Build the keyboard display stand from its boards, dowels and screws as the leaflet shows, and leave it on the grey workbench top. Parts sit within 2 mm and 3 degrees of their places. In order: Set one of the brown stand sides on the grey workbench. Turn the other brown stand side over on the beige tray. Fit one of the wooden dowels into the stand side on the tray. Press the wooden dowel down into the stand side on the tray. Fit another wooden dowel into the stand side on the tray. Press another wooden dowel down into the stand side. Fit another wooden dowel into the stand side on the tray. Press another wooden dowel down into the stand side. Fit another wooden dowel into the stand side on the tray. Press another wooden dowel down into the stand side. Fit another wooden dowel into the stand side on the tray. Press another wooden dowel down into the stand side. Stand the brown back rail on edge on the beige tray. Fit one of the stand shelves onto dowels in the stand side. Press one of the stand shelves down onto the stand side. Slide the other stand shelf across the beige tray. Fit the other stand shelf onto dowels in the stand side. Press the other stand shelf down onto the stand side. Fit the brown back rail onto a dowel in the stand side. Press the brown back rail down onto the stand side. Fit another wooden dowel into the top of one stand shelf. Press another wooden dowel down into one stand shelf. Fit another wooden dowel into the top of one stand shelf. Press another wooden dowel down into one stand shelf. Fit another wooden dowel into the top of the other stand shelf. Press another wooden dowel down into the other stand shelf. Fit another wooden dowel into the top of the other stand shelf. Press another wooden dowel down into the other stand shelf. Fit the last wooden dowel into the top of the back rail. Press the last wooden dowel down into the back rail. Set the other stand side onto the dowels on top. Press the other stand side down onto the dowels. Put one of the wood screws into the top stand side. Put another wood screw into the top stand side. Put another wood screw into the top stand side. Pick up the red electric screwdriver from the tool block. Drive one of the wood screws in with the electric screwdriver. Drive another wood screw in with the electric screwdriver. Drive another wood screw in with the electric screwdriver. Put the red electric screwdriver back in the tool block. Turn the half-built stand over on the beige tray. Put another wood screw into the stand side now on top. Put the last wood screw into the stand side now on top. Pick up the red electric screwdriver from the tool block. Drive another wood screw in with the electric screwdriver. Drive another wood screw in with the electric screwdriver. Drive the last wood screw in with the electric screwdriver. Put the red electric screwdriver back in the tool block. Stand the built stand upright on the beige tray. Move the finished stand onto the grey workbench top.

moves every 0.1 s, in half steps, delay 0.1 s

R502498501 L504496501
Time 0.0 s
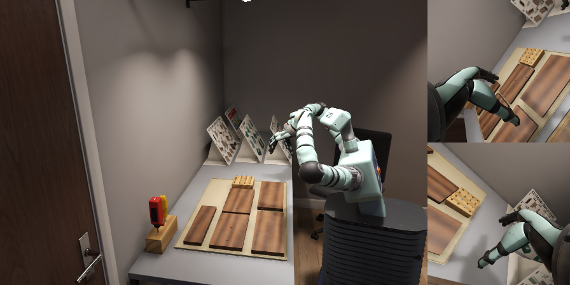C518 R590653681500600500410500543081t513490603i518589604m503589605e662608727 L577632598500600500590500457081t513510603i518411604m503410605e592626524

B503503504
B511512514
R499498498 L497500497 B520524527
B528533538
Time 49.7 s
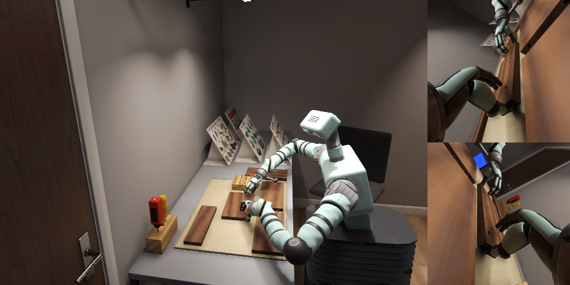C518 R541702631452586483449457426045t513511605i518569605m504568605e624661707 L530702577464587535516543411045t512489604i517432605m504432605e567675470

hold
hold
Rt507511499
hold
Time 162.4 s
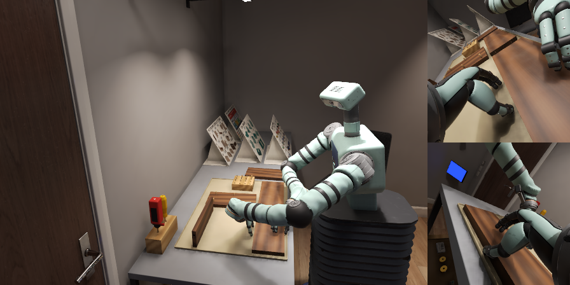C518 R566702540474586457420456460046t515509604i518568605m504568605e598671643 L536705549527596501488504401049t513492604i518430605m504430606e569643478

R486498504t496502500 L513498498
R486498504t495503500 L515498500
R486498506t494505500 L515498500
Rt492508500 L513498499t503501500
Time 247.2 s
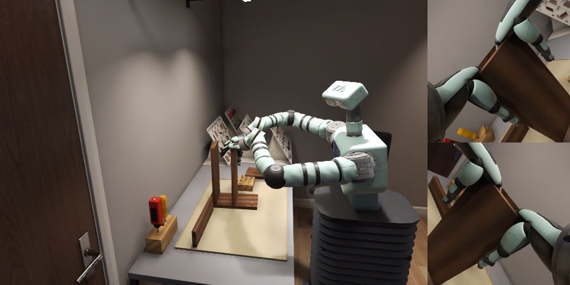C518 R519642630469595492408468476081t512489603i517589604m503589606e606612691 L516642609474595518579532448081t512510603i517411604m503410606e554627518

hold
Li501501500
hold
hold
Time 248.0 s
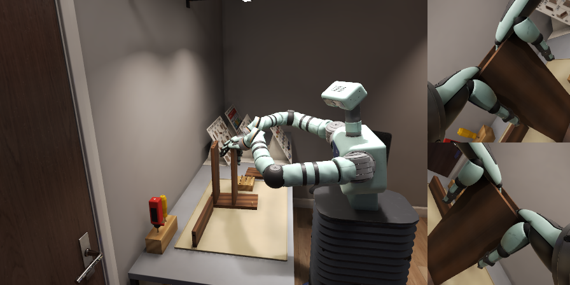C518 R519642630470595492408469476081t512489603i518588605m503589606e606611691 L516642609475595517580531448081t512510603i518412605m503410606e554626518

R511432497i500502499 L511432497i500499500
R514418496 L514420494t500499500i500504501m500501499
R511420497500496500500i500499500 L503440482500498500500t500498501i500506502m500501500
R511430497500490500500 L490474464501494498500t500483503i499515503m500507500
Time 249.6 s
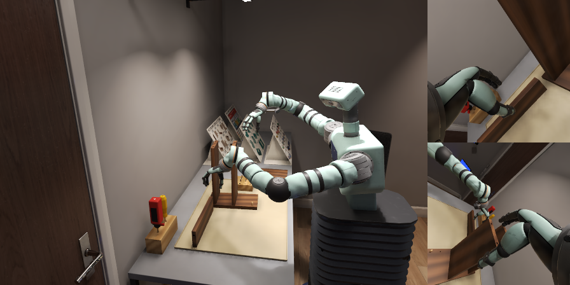C518 R546611630477595478433468433081t513489603i518589604m503589606e624601699 L493663575491600505594510468052t513494605i517430605m504428605e557632501

R557500498501474498500 L457568446496488491500t500499500m500501500
R552496499501472498500 L454564443496486491500t501486499i500510499m500505499
R536496498501480498500 L468542460495490494500t500498500i500501500m500501500
L490516485i500498500
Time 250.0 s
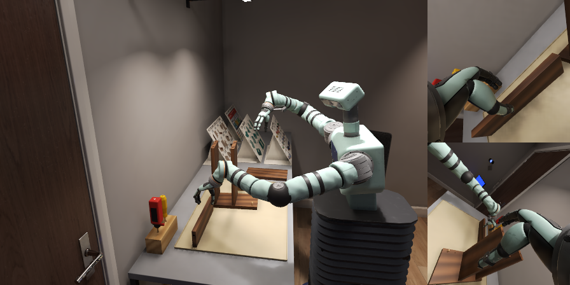C518 R558611629482595474448468421081t513489603i518589604m503589606e631602702 L483679563500600501597501477045t513490605i517433605m504432605e557637502

Lm500498500
L502496499
hold
R502498499
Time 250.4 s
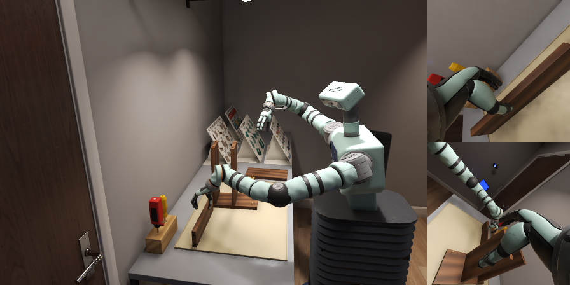C518 R560611629483595474450469419081t513489603i518589604m503589606e631602702 L481681561500600500598500479045t513490605i518432605m504432605e557638503

hold
R502500499
hold
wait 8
L504516499
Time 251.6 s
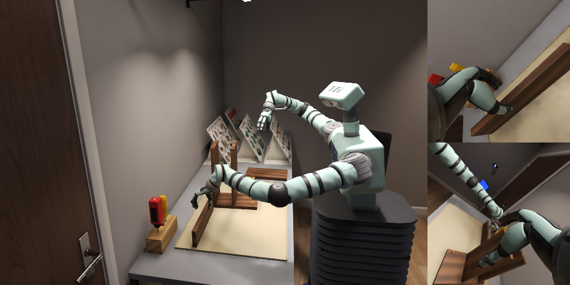C518 R560611629484595474450469419081t513489603i518589604m503589606e631603702 L481681561500600500598500479046t513490605i518431605m504431605e557638503

L504532501
L502538501
L502538501502500501500
L504538499e502512509
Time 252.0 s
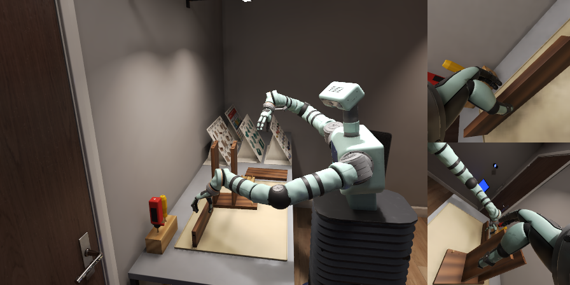C518 R560611629484595474450469419081t513489603i518589604m503589606e631603702 L482687562500600500598500479046t513490605i518431605m504431605e558641504

L503534497
L503528497
L502524499
L502514499
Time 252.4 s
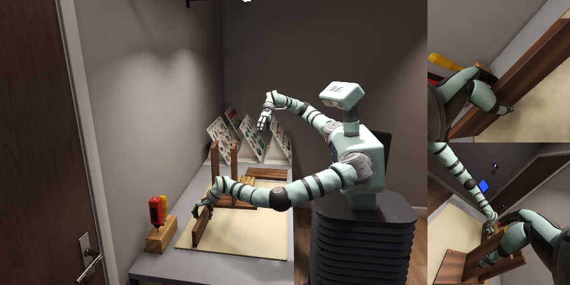C518 R560611629484595474450469419081t513489603i518589604m503589606e631602702 L482696562500600501598500479046t513490605i518431605m504431605e559644505

hold
hold
L502496499
hold
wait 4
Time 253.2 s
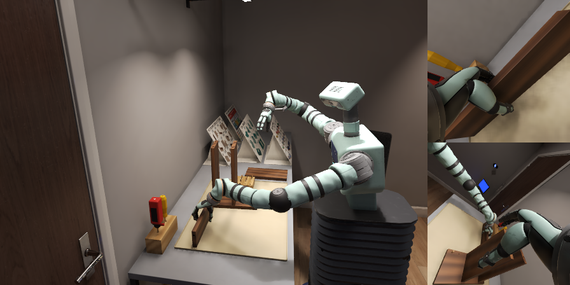C518 R560611629484595474450469419081t513489603i518589604m503589606e631602702 L482697562500600501598500479046t513490605i518431605m504431605e559645505

Lt500497500i500503500m500502500
Lt500494500i500505500m500505500
Li500505500
Lt500495500i500505500m500505500
Lt500495500i500505500m500504500
Li500505500m500504500
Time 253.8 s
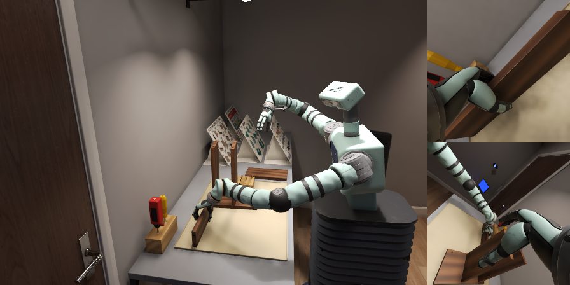C518 R560611629484595474450469419081t513489603i518589604m503589606e631602702 L482697562500600501598500479036t513485605i517437605m504436605e559645505

Lt500495500i500505500m500504500
Lt500495499i500505500m500504500
Lt500495499i500505500m500504500
Lt500495500i500505500m500504500
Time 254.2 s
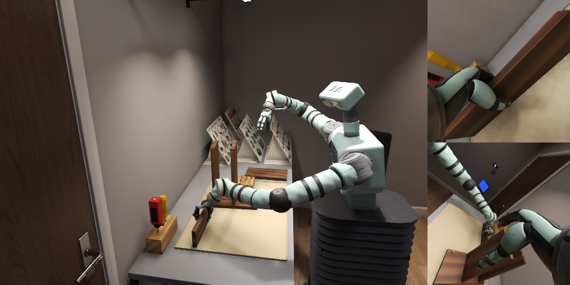C518 R560611629484595474450469419081t513489603i518589604m503589606e631602702 L482697562500600501598500479025t513479605i517443605m504441605e559645505

Li500505500m500504500
Lt500497500i501500500m500504500
Lt500496500i500499500m500504500
Lt499500500m500502500
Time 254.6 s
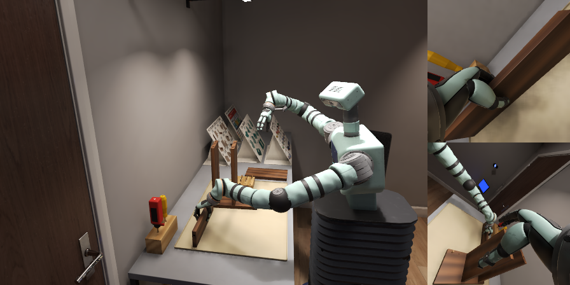C518 R560611629484595474450469419081t513489603i518589604m503589606e631602702 L482697562500600501598500479017t513475605i518447606m504446605e559645505

Lt500492498i499508498m500502499
Lt502483494i499514496m500505497
Lt503476490i499517494m500508496
hold
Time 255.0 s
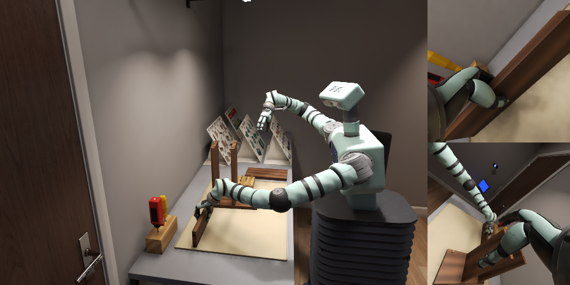C518 R560611629484595474450469419081t513489603i518589604m503589606e631602702 L482697562500600501598500479014t513474604i517448605m504447605e559645505

Li500516494m500508497
hold
hold
hold
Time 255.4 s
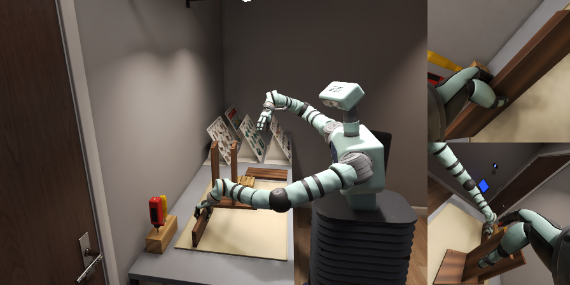C518 R560611629484595474450469419081t513489603i518589604m503589606e631602702 L482697562500600501598500479012t513472604i518448605m503447605e559645505

hold
L502496499
L502482499
L503460497
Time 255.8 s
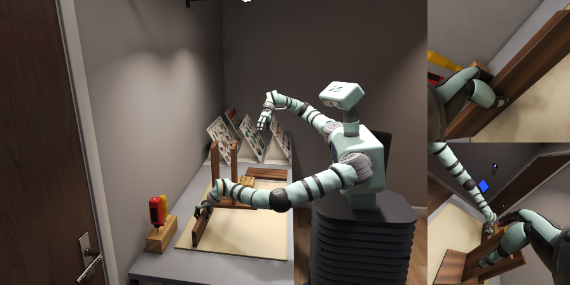C518 R560611629484595474450469419081t513489603i518589604m503589606e631602702 L482697562500600501598500479013t513472604i518448605m503447605e559644505

R505496497 L503444497
L502438499
L502438501498502501500
L503446503491508508500
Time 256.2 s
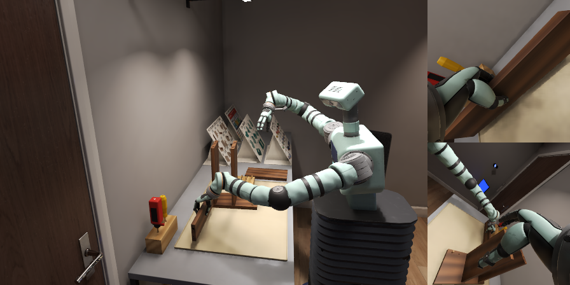C518 R560611629484595474450469419081t513489603i518589604m503589606e631602702 L482686561500600500598500478013t513472604i518448605m503447605e558639503

L505454504487512515500
L508458507484516520500
L514462508481518522500
L516462509481518524500
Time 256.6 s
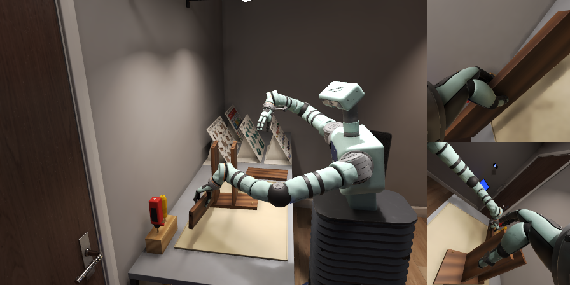C518 R560611629484595474450469419081t513489603i518589604m503589606e631602702 L482678562489599492595508470013t513472604i518448605m503447605e557637501

L518462511480518525500
L521464512480518525500
L524466511483518524500
L527468514483520524500
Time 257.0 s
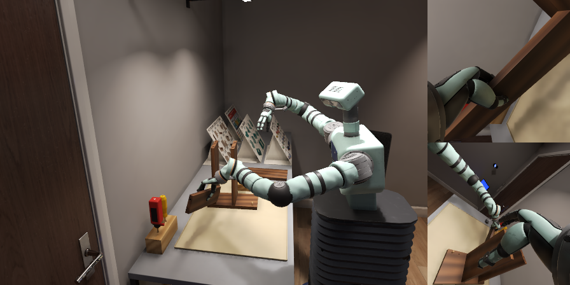C518 R560611629484595474450469419081t513489603i518589604m503589606e631602702 L485669565466592479586521453013t513472604i518448605m503447605e558635497

L529468515483520524500
L532468513483520524500
L535470516482520526500e501492490
L537472517484520527500e500492492
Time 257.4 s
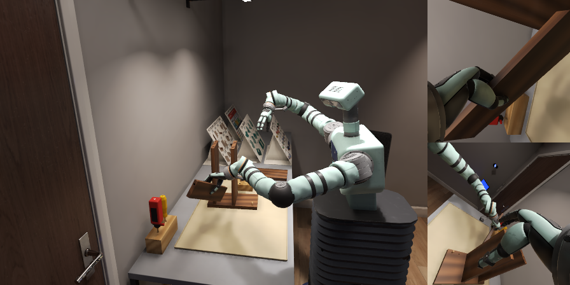C518 R560611629484595474450469419081t513489603i518589604m503589606e631602702 L491663568445580474572529437012t513473604i518448605m503447605e559633494

L538472519485520525500
L542474520483520524500
L544476521483520524500
L546476522485522525500
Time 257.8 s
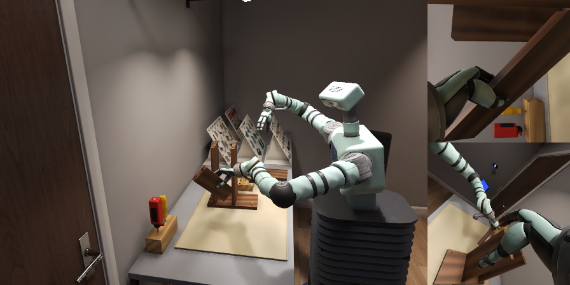C518 R560611629484595474450469419081t513489603i518589604m503589606e631603702 L498658572429565474557532424012t514473604i518448605m503447605e559633493

L548478522485522525500
L549480525485522523500
L549482525485522523500
L550484527485522525500e498494506
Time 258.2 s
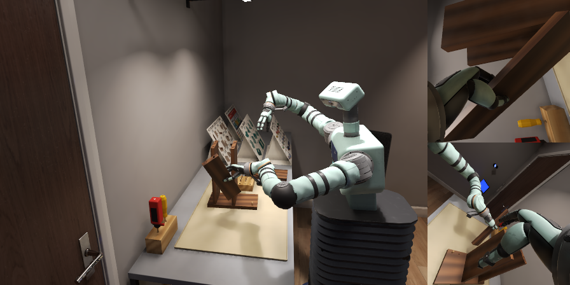C518 R560611629484595474450469419081t513489603i518589604m503589606e631603702 L509652579413546482535531411012t514473604i518448605m503447605e559633492

L554488530483522524500e496492507
L556490531483522522500t501478491i499517493e495494509
L556492531483522522500
L555494533483522522500
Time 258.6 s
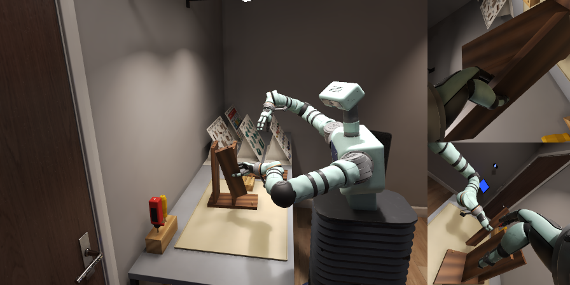C518 R560611629484595474450469419081t513489603i518589604m503589606e631603702 L519650585405529491516524404012t514473604i518448605m503447605e559632493

L554498536483522522500
L555502539483522524500
L555508541481522524500e491496531
L554514545481522522500e491496537
